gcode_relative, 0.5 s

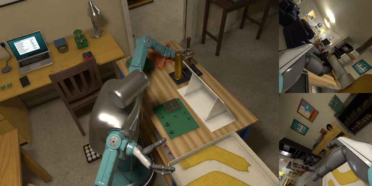R 408 -358 409, 93 37 0, 35 -89 -29, 96, tips 15 -12 123, 21 106 124, 4 106 125. L 481 564 164, 52 -84 16, -85 -53 0, 6, tips 15 -31 124, 16 -59 125, 7 -44 67. Base. Camera 461 -762 1223, -20 65 -73, 98 18 -11

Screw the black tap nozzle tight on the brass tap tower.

T2 G91 G1 X-3.6 Y-2.3 Z0.4 A0.1 B0.1 C31.0 S0.0
T2 M100 (middle) 0.1 -0.1 -3.1
